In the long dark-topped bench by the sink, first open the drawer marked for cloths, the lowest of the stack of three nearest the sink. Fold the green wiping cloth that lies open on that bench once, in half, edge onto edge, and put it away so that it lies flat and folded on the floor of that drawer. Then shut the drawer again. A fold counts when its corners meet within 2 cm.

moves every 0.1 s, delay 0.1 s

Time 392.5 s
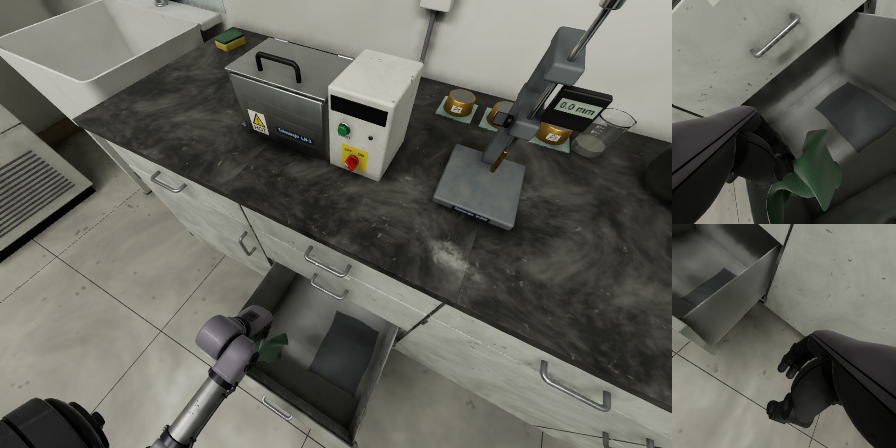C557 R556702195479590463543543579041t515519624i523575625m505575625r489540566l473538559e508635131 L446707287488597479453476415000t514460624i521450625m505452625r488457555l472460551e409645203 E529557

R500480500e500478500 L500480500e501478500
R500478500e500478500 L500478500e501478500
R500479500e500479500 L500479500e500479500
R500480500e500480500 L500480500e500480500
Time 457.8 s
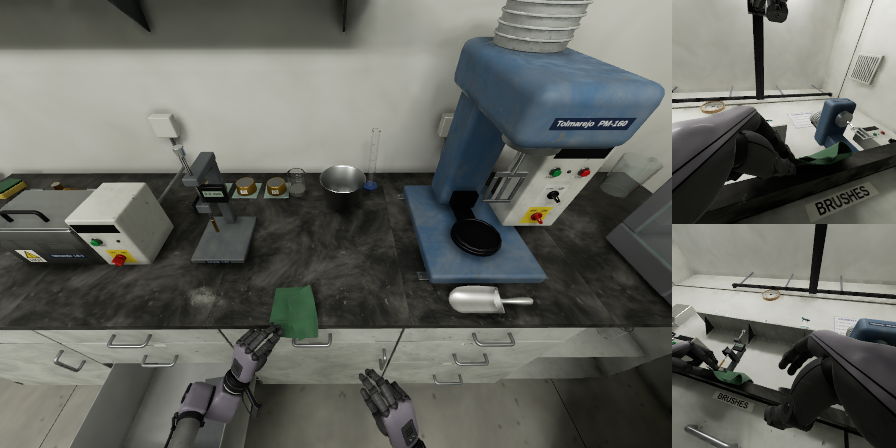C545 R518676290444522580500404526055t515512624i524581625m505582625r489540566l473538559e561656176 L463671319565496576500600505000t515462626i521448626m505447627r489460566l473462560e425656219 E500546

Lt504465486i499515493m500512491r500500497l500500498
Lt507451475i498523489m500519487
Lt508449470i498525487m500522485r500500497l500500497
Lr500500497
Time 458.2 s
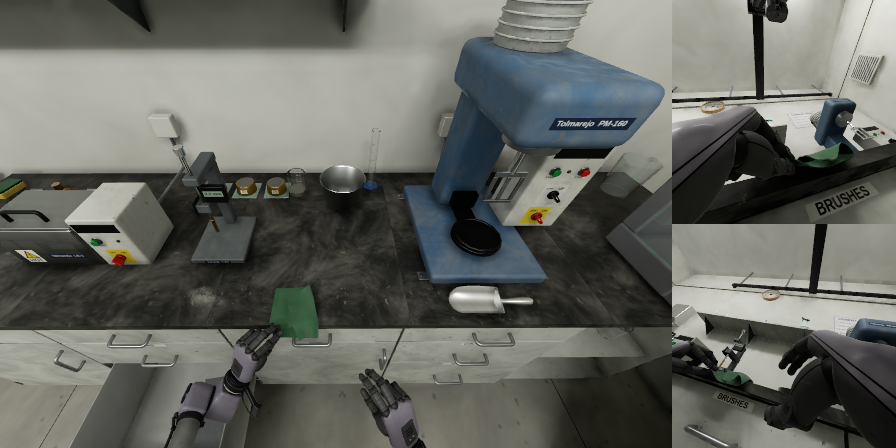C545 R518676290444522580500404526055t515512624i524581625m505582625r489540566l473538559e561656176 L463671319565496576500600505000t514460626i521450626m505448626r489460564l473462558e425656219 E500546

Lt509451471r500500497l500500498
Lm500522486r500500497l500500498
Lr500499497l500500498
L500501500500500499500r500499497l500499498
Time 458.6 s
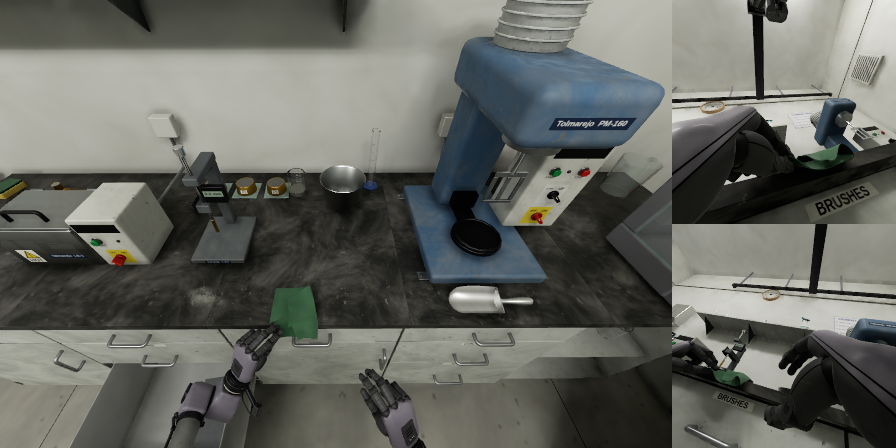C545 R518676290444522580500404526055t515512624i524581625m505582625r489540566l473538559e561656176 L463671319565496576500600505000t513458625i521448626m505448626r489460560l473462555e425656219 E500546

Ll500499498
Lr500499498l500499498
L500499500499500500500l500499498
L501494499495500500500r500499499
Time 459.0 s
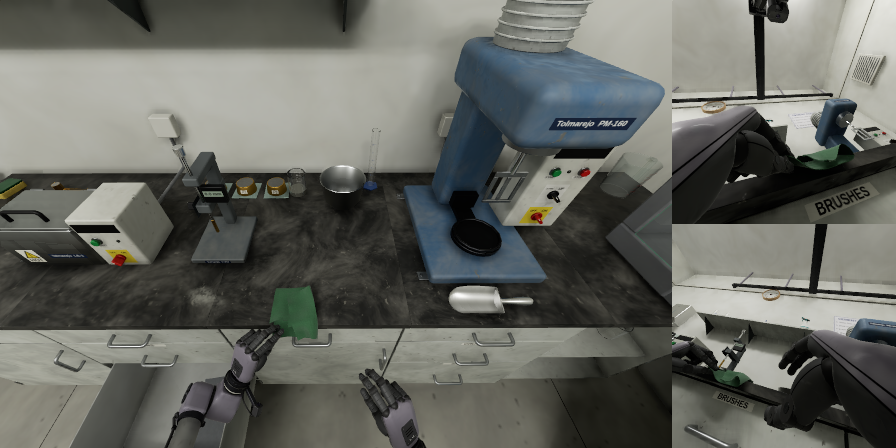C545 R518676290444522580500404526055t515512624i524581625m505582625r489540566l473538559e561656176 L463671319565496576500600505000t513458625i521448626m505448626r488459557l473461553e425656219 E500546

L501489499492501500500r500499499l500499499
L501487498490501500500
L501486498489500500500
L501484498488500500500
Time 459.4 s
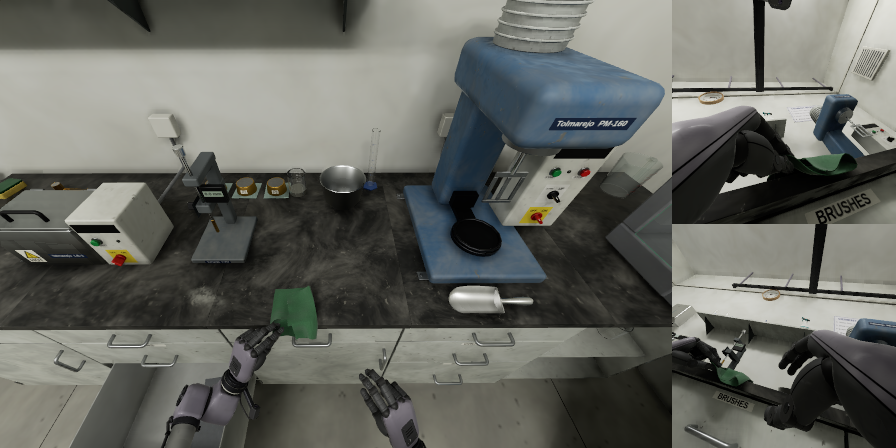C545 R518676290444522580500404526055t515512624i524581625m505582625r489540566l473538559e561656176 L463668319565504575500600495000t513458625i521448626m505448626r488457555l472460551e423656213 E500546

L501485498488500500500
L501485498488501500500
L502487497488501500500t509454472
L505489495487501499500
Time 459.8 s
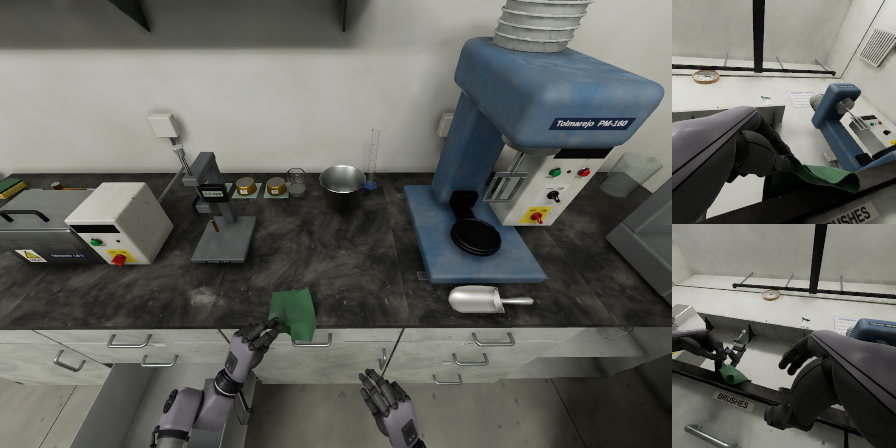C545 R518676290443522580500404526055t515512624i524581625m505582625r489540566l473538559e561656176 L464662318566517573500597478000t513457625i521448626m505448626r488457555l472460551e420656203 E500546

L507492492486501499500
L508493491485501499500
L507493491485501499500
L507493492485501499500
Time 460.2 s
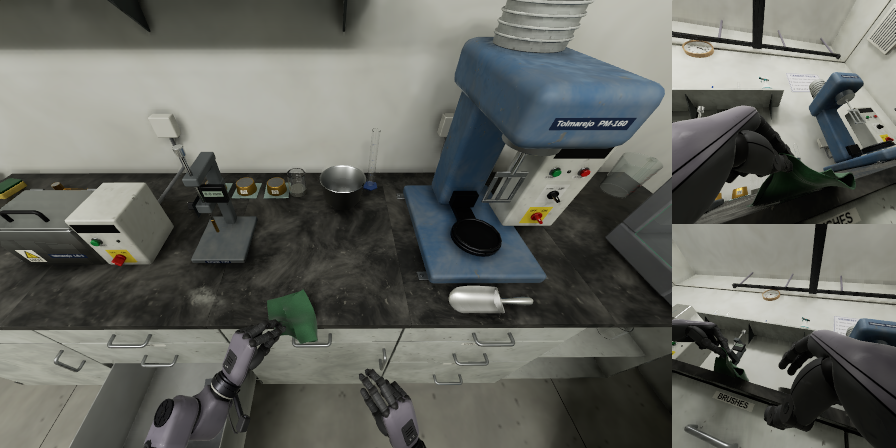C545 R518676290444522580500404526055t515512624i524581625m505582625r489540566l473538559e561656176 L467659315568531567500591458000t513456625i521448626m505448626r488457555l472460551e420656195 E500546

L507494491485501499500
L507494491485500498500
L507495492485500499500
L507495492484501499500
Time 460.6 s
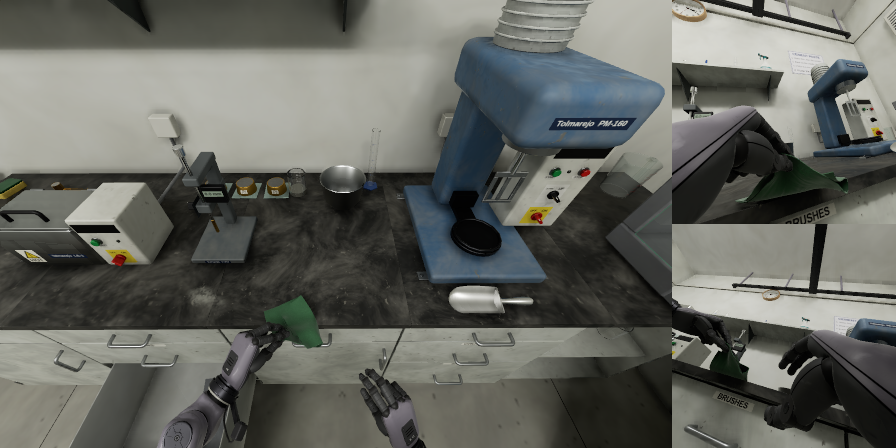C545 R518676290444522580500404526055t515512624i524581625m505582625r489540566l473538559e561656176 L470657311569543558500580440000t513455625i521448626m505447626r488457555l472460551e431658189 E500546

L507495492484501499500
L507495492485501499500
L507495492485501499500
L506496493486501499500
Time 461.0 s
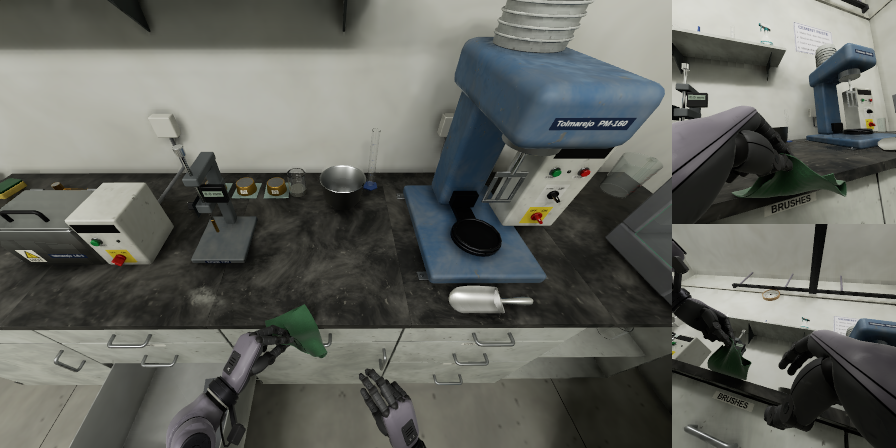C545 R518676290444522580500404526055t515512624i524581625m505582625r489540566l473538559e561656176 L473655307571553546500565424000t513455625i521448626m505447626r488457555l472460551e443658187 E500546

L504497495489500500500
L502498497494500500500
hold
L500500500499500500500
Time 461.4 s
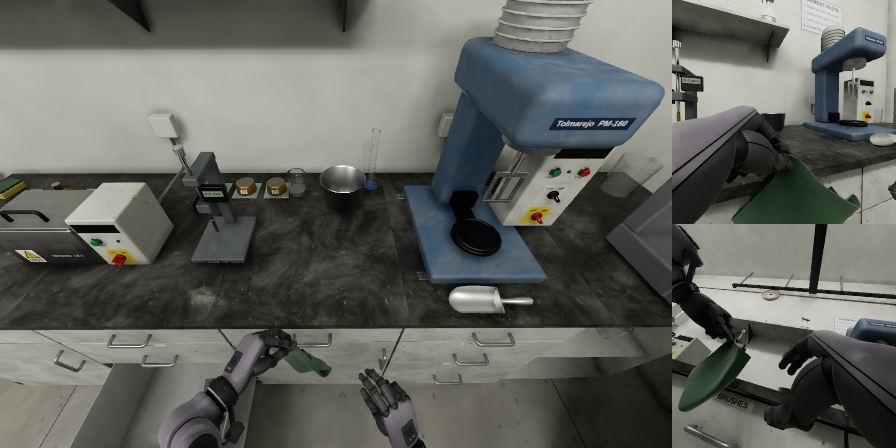C545 R518676290444522580500404526055t515512624i524581625m505582625r489540566l473538559e561656176 L475654304572559537500553415000t513454624i521448626m505447626r488457555l472460551e450658188 E500546

L500500500
hold
hold
hold
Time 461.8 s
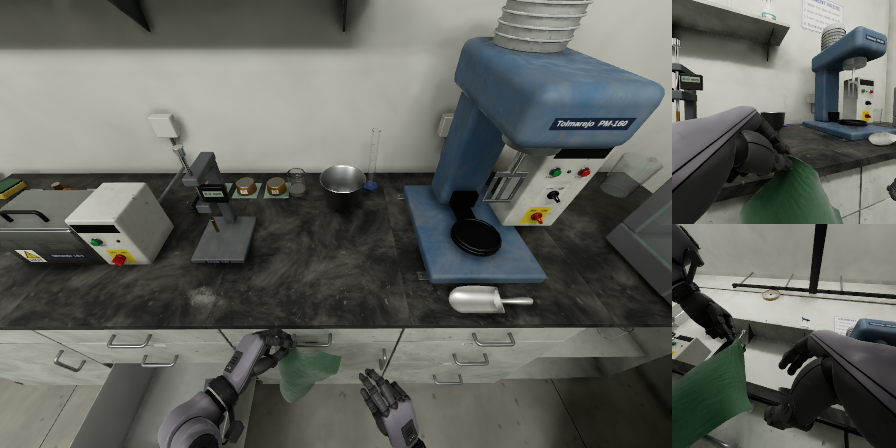C545 R518676290444522580500404526055t515512624i524581625m505582625r489540566l473538559e561656176 L475654304572560536500552414000t513454624i521448626m505447626r488457555l472460551e450658189 E500546

R500496500e500496500 L500496500e500496500
R500488500e500489500 L500489500e500489500
R500481500e500482500 L500481500e500482500
R500476500e500478499 L500475500e501479501
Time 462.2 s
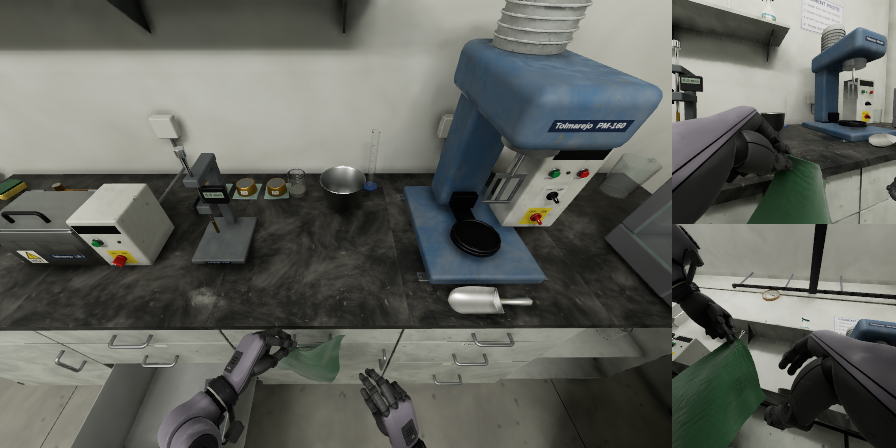C545 R518676290444522580500404526055t515512624i524581625m505582625r489540566l473538559e561656176 L475653304572560536500552415000t513454624i521448626m505447626r488457555l472460551e450659189 E500546

R500474500e500478498 L500474500e501478502
R500476500e500478499 L500476500e501478501
R500478500e500479500 L500478500e500479501
R500479500e500479500 L500478500e500479500
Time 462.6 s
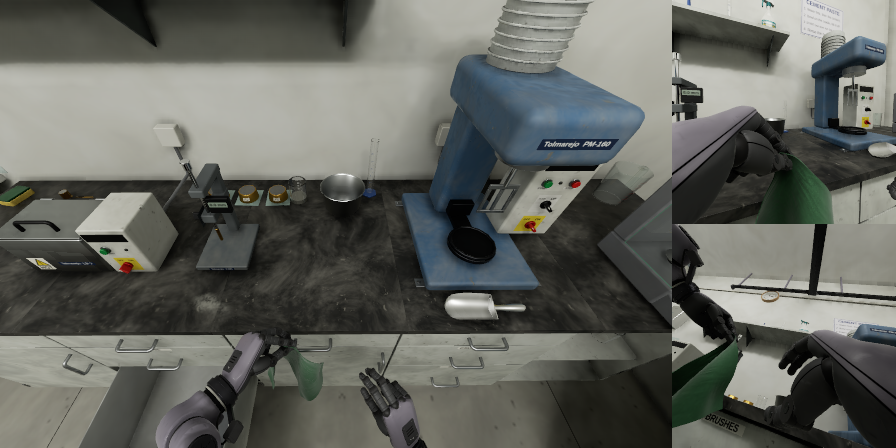C545 R518675290444522580500404526055t515512624i524581625m505582625r489540566l473538559e561656175 L475652304572560536500552415000t513454624i521448626m505447626r488457555l472460551e450659189 E500546

R500479500e500479500 L500479500e500479500
R500480500e500479500 L500480500e500479500
R500480500e500479501 L500480500e500479500
R500479500e500478501 L500479500e500478500
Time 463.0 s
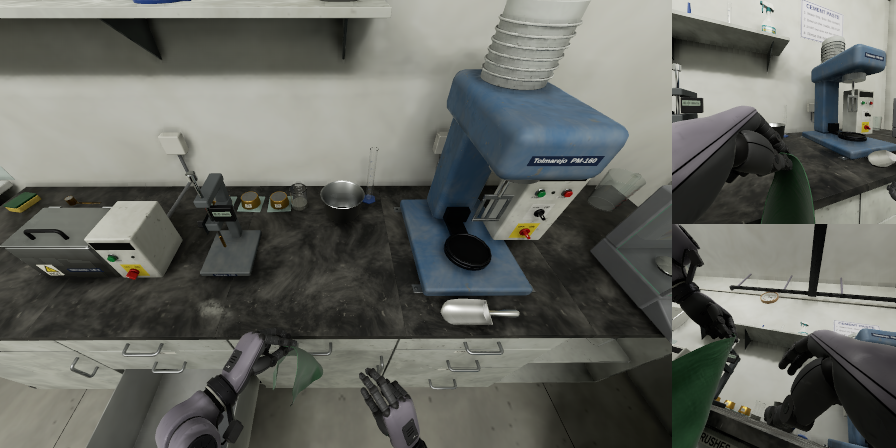C545 R518675290444522580500404526055t515512624i524581625m505582625r489540566l473538559e561656175 L475652304572560536500552415000t513454624i521448626m505447626r488457555l472460551e450659189 E500546

R500480500e500479501 L500480500e500478499
R500485500e500480503 L500485500e499479498
R500492500e500487503 L500492500e499486498
hold
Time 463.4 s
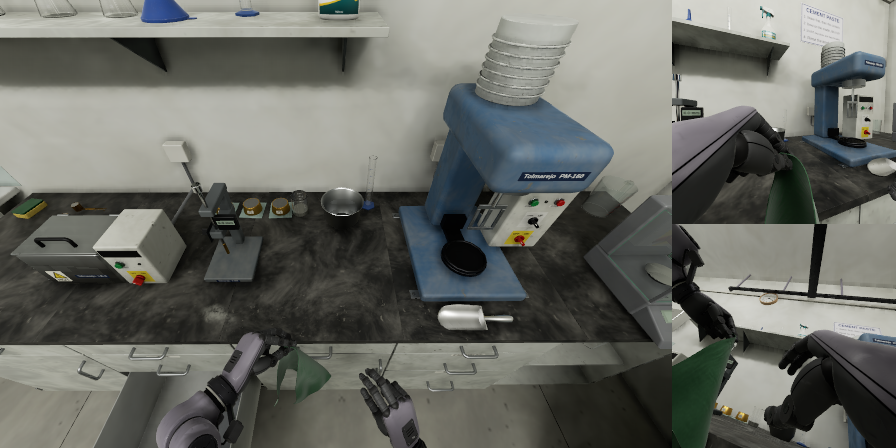C545 R518676290444522580500404526055t515512624i524581625m505582625r489540566l473538559e561656176 L475653304572560536500552415000t513454624i521448626m505447626r488457555l472460551e450659189 E500546

hold
hold
hold
hold
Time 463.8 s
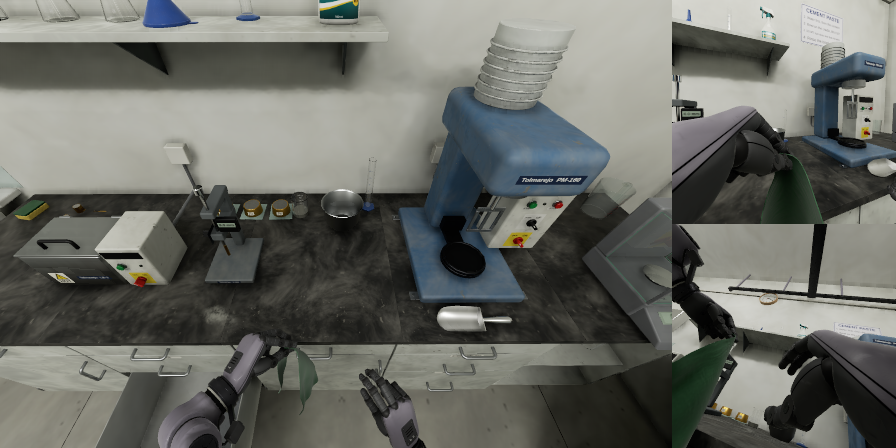C545 R518676290444522580500404526055t515512624i524581625m505582625r489540566l473538559e561656176 L475654304572560536500552415000t513454624i521448626m505447626r488457555l472460551e450658189 E500546

hold
hold
hold
hold
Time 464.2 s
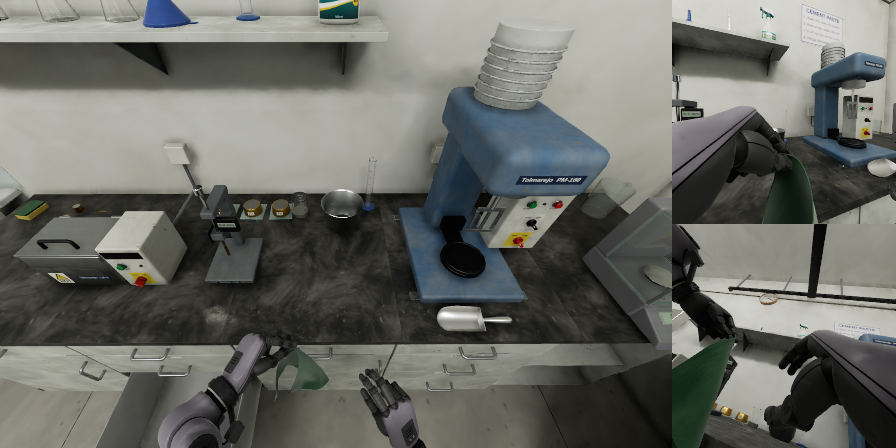C545 R518676290444522580500404526055t515512624i524581625m505582625r489540566l473538559e561656176 L475654304572560536500552415000t513454624i521448626m505447626r488457555l472460551e450658189 E500546

hold
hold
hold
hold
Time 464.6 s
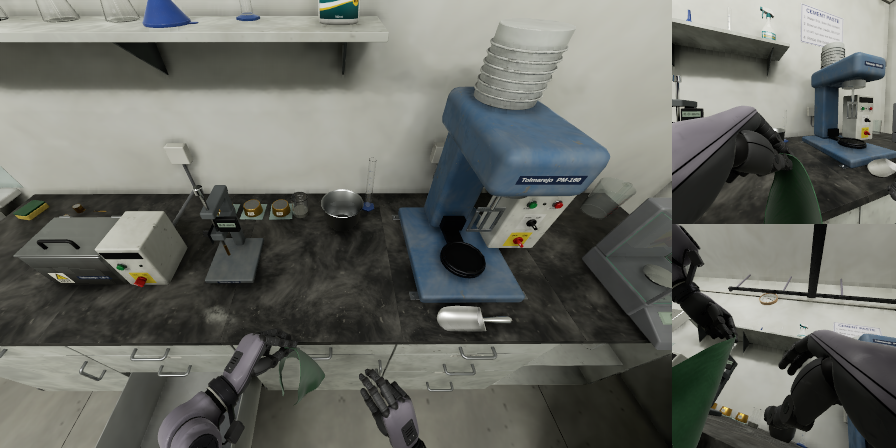C545 R518676290444522580500404526055t515512624i524581625m505582625r489540566l473538559e561656176 L475654304572560536500552415000t513454624i521448626m505447626r488457555l472460551e450658189 E500546

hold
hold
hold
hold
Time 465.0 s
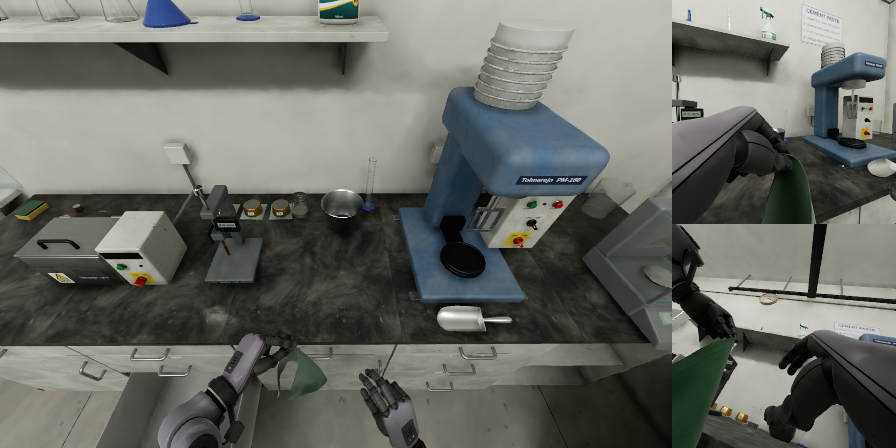C545 R518676290444522580500404526055t515512624i524581625m505582625r489540566l473538559e561656176 L475654304572560536500552415000t513454624i521448626m505447626r488457555l472460551e450658189 E500546

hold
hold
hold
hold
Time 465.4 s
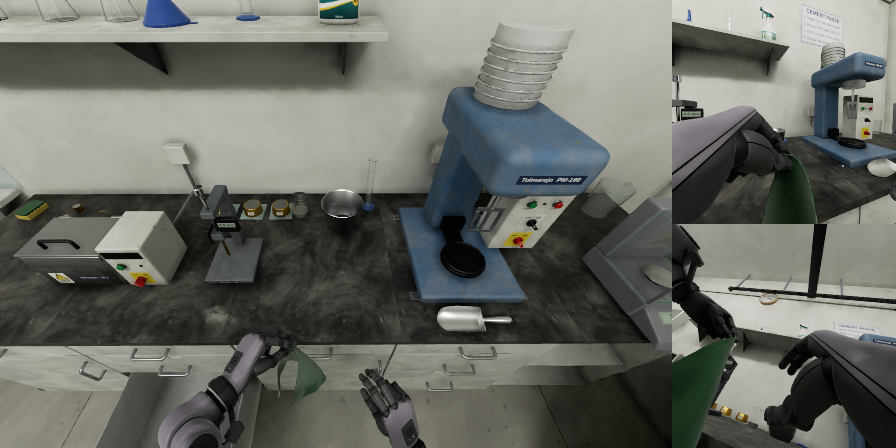C545 R518676290444522580500404526055t515512624i524581625m505582625r489540566l473538559e561656176 L475654304572560536500552415000t513454624i521448626m505447626r488457555l472460551e450658189 E500546

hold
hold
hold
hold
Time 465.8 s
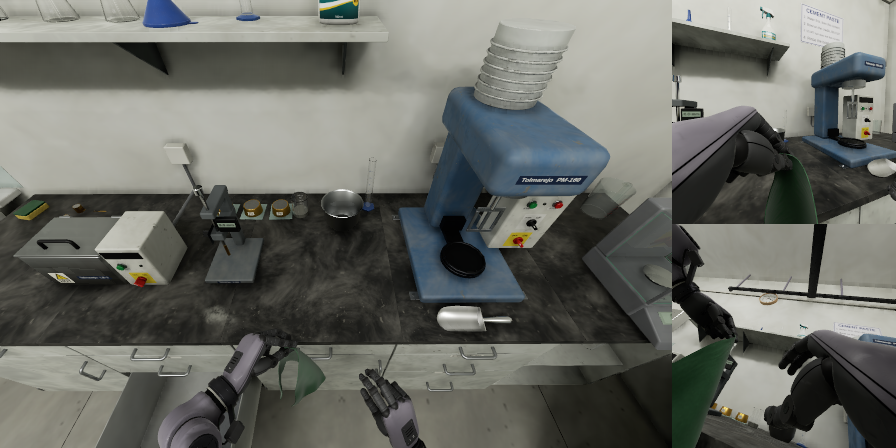C545 R518676290444522580500404526055t515512624i524581625m505582625r489540566l473538559e561656176 L475654304572560536500552415000t513454624i521448626m505447626r488457555l472460551e450658189 E500546

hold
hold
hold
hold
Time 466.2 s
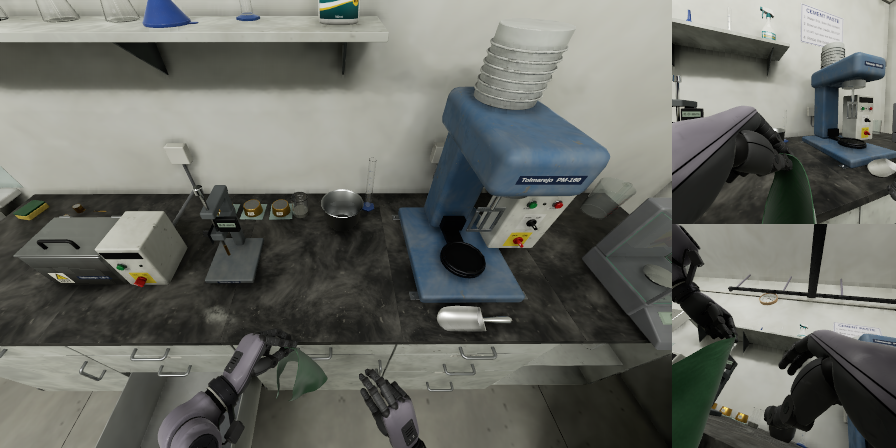C545 R518676290444522580500404526055t515512624i524581625m505582625r489540566l473538559e561656176 L475654304572560536500552415000t513454624i521448626m505447626r488457555l472460551e450658189 E500546

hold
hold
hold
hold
